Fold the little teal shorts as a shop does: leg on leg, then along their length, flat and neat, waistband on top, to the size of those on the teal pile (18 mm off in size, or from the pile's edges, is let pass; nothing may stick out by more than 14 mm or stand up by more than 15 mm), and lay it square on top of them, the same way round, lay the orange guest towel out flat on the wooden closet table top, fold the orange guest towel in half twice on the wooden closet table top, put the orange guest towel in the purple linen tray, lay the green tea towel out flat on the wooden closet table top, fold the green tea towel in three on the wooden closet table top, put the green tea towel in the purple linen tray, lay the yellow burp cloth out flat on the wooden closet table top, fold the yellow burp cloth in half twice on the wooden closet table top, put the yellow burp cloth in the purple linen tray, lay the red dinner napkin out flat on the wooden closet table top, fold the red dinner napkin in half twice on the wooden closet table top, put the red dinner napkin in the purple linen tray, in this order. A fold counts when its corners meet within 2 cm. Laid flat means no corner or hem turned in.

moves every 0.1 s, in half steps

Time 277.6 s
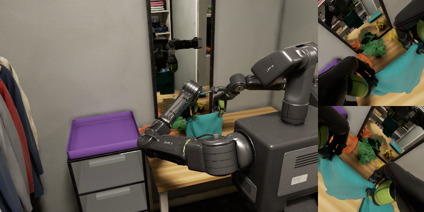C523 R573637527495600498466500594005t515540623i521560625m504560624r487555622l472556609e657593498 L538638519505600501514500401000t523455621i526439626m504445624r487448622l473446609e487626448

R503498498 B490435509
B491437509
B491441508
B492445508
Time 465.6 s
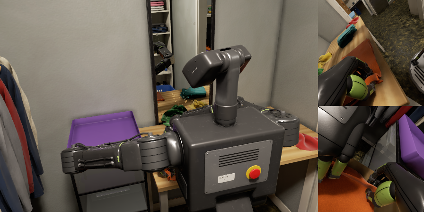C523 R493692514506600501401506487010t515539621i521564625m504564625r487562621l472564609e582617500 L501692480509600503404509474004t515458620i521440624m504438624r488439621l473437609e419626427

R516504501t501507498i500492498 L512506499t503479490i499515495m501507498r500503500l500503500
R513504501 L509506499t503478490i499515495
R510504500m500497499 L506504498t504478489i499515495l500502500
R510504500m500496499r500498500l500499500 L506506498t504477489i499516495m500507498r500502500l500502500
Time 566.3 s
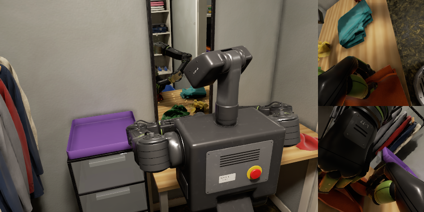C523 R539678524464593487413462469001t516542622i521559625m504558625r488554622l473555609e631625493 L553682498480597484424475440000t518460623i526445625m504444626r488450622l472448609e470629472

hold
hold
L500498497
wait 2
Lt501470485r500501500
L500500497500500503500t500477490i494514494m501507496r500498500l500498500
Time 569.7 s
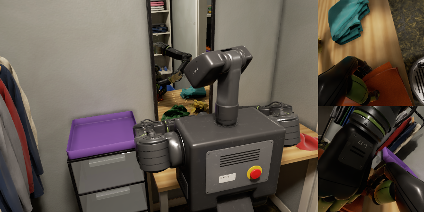C523 R539678524464593487413462469001t516542622i521559625m504558625r488554622l473555609e631625493 L553686501471593477427463442038t515479624i521427626m504427626r487427622l473425610e477630474

L489498488t500499500m500502500r500501500l500501500
L495498494
L498498497
Li500501500r500504500l500504500
L498496497t501493499i500504499m500503499r500506500l500506500
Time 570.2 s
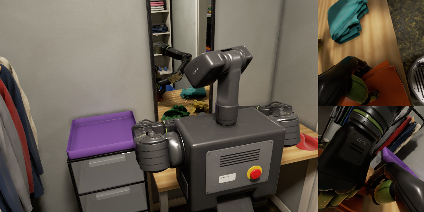C523 R539678524464593487413462469001t516542622i521559625m504558625r488554622l473555609e631625493 L552686500471593477427462442035t515478624i521428625m504428626r487429622l473427610e476630473

Lt500497500i500503500m500503500r500502500l500502500
Lt501491498i500505499m500503499r500503500l500503500
Lt500498500i500503500m500504500
L498498497t500495499m500502499r500504500l500504500
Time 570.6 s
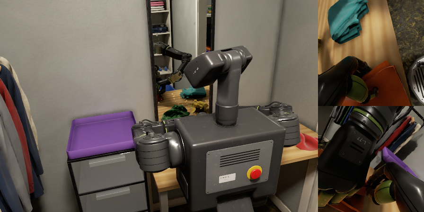C523 R539678524464593487413462469001t516542622i521559625m504558625r488554622l473555609e631625493 L552686499471593477427462442023t516471623i521433625m504432625r487434622l473431610e476630473

L498496497t501485496i500507498m500504499
Lt500498500i500501500m500501500r500503500l500503500
Lt501490497i500506498m500504499l500503500
Lt499507502i500497501m500499501r500502500
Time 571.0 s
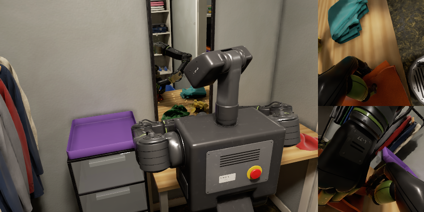C523 R539678524464593487413462469001t516542622i521559625m504558625r488554622l473555609e631625493 L552686499471593477428462442013t516464622i521437624m504435624r487437622l473435610e476630473

Lt500500501i500500501m501500500
Lt500498500i500501500m500501500r500501500
Lt501492498i500505499m500503499r500501500l500501500
Lt501484494i500509497m500505498r500502500l500502500
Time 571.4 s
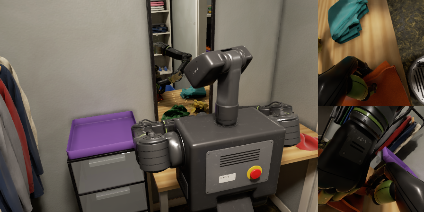C523 R539678524464593487413462469001t516542622i521559625m504558625r488554622l473555609e631625493 L552686499471593477428462442009t516462622i521438624m504436624r487438622l473436610e476630473

Lt499504502i500501501m500503501
Lt499509503i500498502
L498496497i500496501m500502501r500504500l500504500
Lm500504500
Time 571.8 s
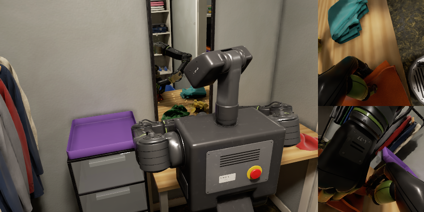C523 R539678524464593487413462469001t516542622i521559625m504558625r488554622l473555609e631625493 L552686499471593477427462442013t515466624i521438625m504439625r487441622l473439610e475630473

L496498498t500501500i500501500m500502500
Lt501490497i500507498m500501499
Lt500495500i500504500m500504500r500505500l500505500
Li500504501l500506500
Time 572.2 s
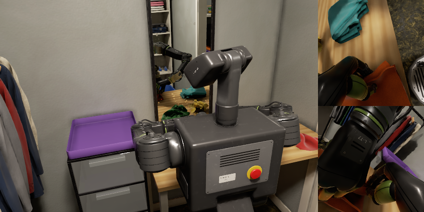C523 R539678524464593487413462469001t516542622i521559625m504558625r488554622l473555609e631625493 L552686499471593477427462442006t515463623i521441624m504442625r487444622l473443610e475630473

Lt500500501i500502501r500505500l500506500
Lt500497500i500505500m500505500r500506500l500506499
L498496497503500498500t500495500i500507499m500505500
L498494497504500495500m500506500e489496498
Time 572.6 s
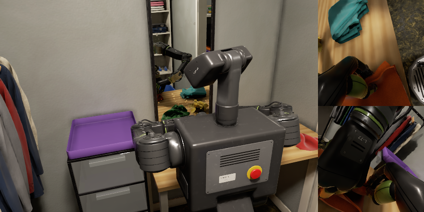C523 R539678524464593487413462469001t516542622i521559625m504558625r488554622l473555609e631625493 L552686499471593477427463442004t515464625i521443626m504446626r487451622l473450609e475630473

L495492496506500491500t500498499i500507499m500507499e480496497
L494486495509500489500t500498499i500507499
L491482491511500487500i500508499
L491476491509500489500t501491498i500505498
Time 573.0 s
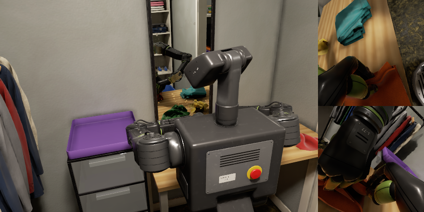C523 R539678524464593487413462469001t516542622i521559625m504558625r488554622l473555609e631625493 L551683499478596483425472440004t515467625i522448626m504450627r487452622l472451609e469629472

L491478491507500490500t502477493i499510496m501508496
L492482493507500492500t504464485i498516493m501511494
L496490495t505458480i497519491m502513493
Lm502513493
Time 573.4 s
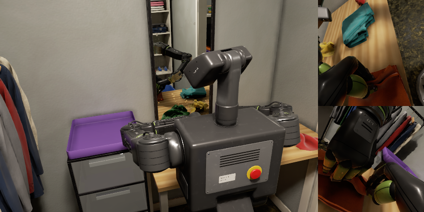C523 R539678524464593487413462469001t516542622i521559625m504557625r488554622l473555609e631625493 L550680498483598487423479439000t514465625i520449626m501451626r487452622l472450609e465629471

Li499520490
hold
Ll500501500
R499498498
L499496496
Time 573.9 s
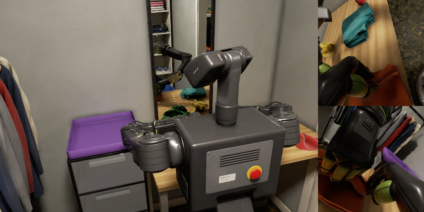C523 R539678524464593487413462469000t516543622i521559625m504557624r488554622l473555609e631625493 L550680498483598487423479439000t515463625i521447626m503451627r487452622l472450610e465629471

R493492498 L492490496
R485484493502500499500 L482480493500502497500
R473474490 L472472488502504496500
R462468486500500497500 L463466483505506496500
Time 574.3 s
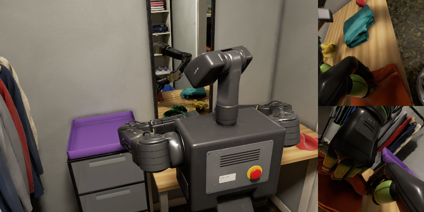C523 R537675523465593488412463469000t516543622i521559625m504557624r488554622l473555609e630624493 L547677497485598488422480440000t515463625i521447626m503450627r487452622l472450610e461628469

R455468483500500497500 L459466481505506496500
R454470481 L457468479502506496500
R455474479500500497500e475480513 L456474477502506496500
R452478478502500496500e472478516 L456480477502506496500
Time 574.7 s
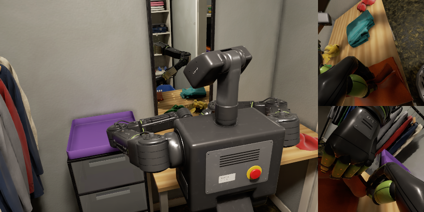C523 R527669519467594488412465469000t516543622i521559625m504557624r488554622l473555609e626620496 L538671493487599491419484444000t515463625i521447626m503450627r487452622l472450610e451625465

R449486478e468486514 L453488477502506496500
R449498478502500499500 L451494477502508496500
R448498476502500499500 L449496478504508495500
R448504476 L449502475502506496500
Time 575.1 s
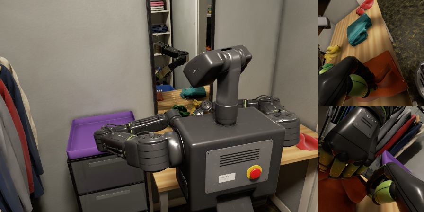C523 R517668515468594489411467469000t516543622i521559625m504557624r488554622l473555609e619618499 L528669489490599494415488448000t515463625i521447626m503450627r487452622l472450610e439625457

R448504476502500499500 L452506475503506498500
R451510477503500498500 L455512476502506496500
R455518479e457500509 L457518479502506496500
R459528481500502497500 L460522482502506496500
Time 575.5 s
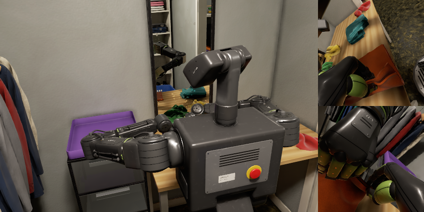C523 R506671510470595490411468468000t516543622i521559625m504557624r488554622l473555609e610618501 L518672485493600496413492452000t515463625i521447626m503450627r487452622l472451609e430626446

R460534482500502497500 L463530483502508496500
R463538483502500499500 L468536484504508495500
R468546484502500496500 L472544486504510495500e478506457
R473550487t501509497i499492497 L473548487502510493500e480506460
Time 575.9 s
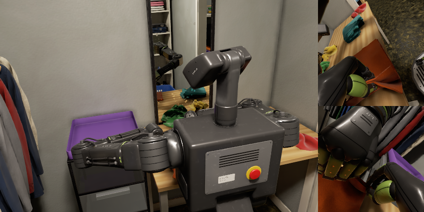C523 R498680507473596490410471468000t516542622i521558625m504557624r488554622l473555609e601622501 L510680481497600498410496457000t515463625i521447626m503450627r487452622l472451609e424628436

R483536490502500499500t500506498i500494498m500498499 L480536490502508493500t504468485i498518492m502509494r500499500l500498500
R492518493502500499500 L490518493502506496500t501482494i499509496m502503497r500496500l500496500
R496500495t500503499i500496498m500499499r500501500l499502500 L498502497t499502499i499492500m501489500r499484502l499487500
Rt499496501i500499499m500502500r499505500l499505500 L499500498t499499499i498497499m501496498r500494500l499492500
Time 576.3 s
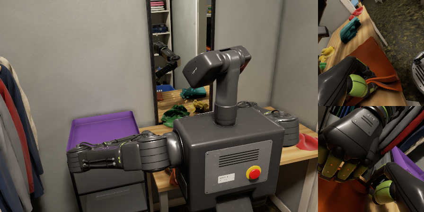C523 R494685505474596491409472468001t516542622i521559625m504557624r488554622l473556609e597625500 L507685480500600500408500462002t516462625i522444627m504446627r487447623l472446609e422629432

R500498497t499487502i500507500m500508501r500507499l499511500 L499498498t499512499i498488498m501487498r501491499l500487500
R498498497t499486502i500508501m501509501r500508499l499511500 Lt500513499i498488498m501487498r501493499l500493500
Rt500488501i500507501r500509500l500508500 L500496497t500511500i498490499m500490500r501492499l500492500
Rt500495500 Lt500503501i500498501m500498501r500495500l501496500
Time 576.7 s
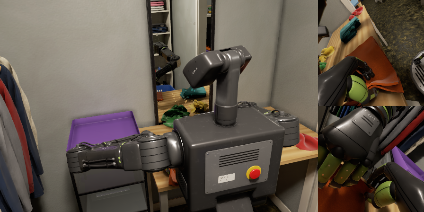C523 R494685505474596491409472468022t515529624i521566626m504566625r488563621l472568609e597625500 L507685480500600500408500462027t515474624i520432624m505432624r488436622l472434609e422628431

R503498498l501501500 Lt500499501i501502501
Lm500502500r500499500
hold
Rt500497500i500503500m500503500r500504500l500504500 Lt500503500i500497500m500497500r500496500l500497500
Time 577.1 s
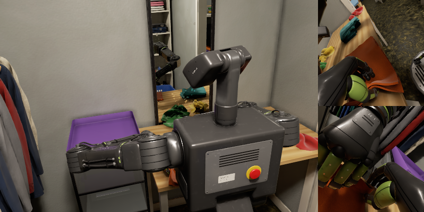C523 R494685505474596491409472468024t515527624i521567626m504567625r487567621l473569609e597625500 L507685480500600500408500462025t515473625i521433625m504434625r488433622l473431609e422628431

Rt500496500i500504500m500504500r500505500l500505500 L502498499t500504500i500496500m500496500r500495500l500496500
R500496497l500504500 L499498498t500503500i500497500r500497500
R498494497t500496500i500503500m500503500r500503500l500503500 L498496497t500503500i500497500m500496500r500497500l499496500
R496490495 L498492497
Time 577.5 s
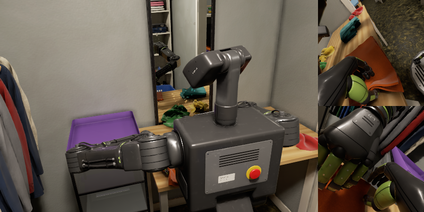C523 R493684505474596491409472468034t515522624i521571626m504571625r487572621l473574609e597624500 L506685480500600500408500461034t515477625i521429625m504429625r488429622l473426609e422628431

R496482495 L499480496i500498500
R496470495 L499468496
R498456497 L498456497
R498448497e500462507 L495448496
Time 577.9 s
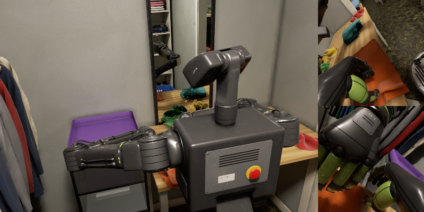C523 R492678504474596491409472468035t515521624i521572626m504572625r487573621l473575609e597621501 L505678479500600500408500462036t515478625i521428625m504427625r488428622l472425609e420625430

R499450496 L496452498
R499462496 L499464498
R502478499 L500480497
R502490499 L502490499
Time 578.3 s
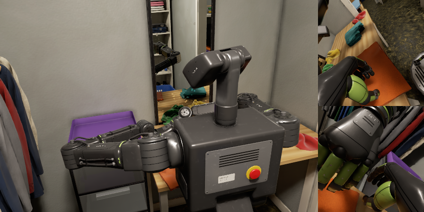C523 R492671504474596491409472468035t515521624i521572626m504572625r487573621l473575609e597615502 L504672479500600500408500462036t515478625i521428625m504427625r488428622l472425609e419622430

hold
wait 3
R503498498 L503498498
L506498498
R504498499
